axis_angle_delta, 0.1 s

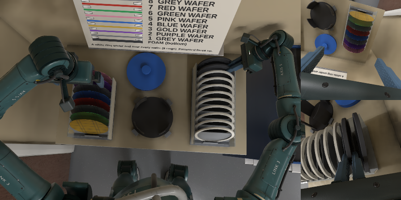R 562 -272 974, -24 59 -77, 95 -1 -31, 8. L 406 217 1267, 0 0 -100, 0 100 0, 110. Base. Camera 246 14 1957, 17 1 -98, 6 -100 0

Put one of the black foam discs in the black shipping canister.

right position: 0.2 0.0 1.4; rotation: 0.70 -0.63 -0.33 1.5; gripper: 0.1
base: 0.0 0.0 0.0
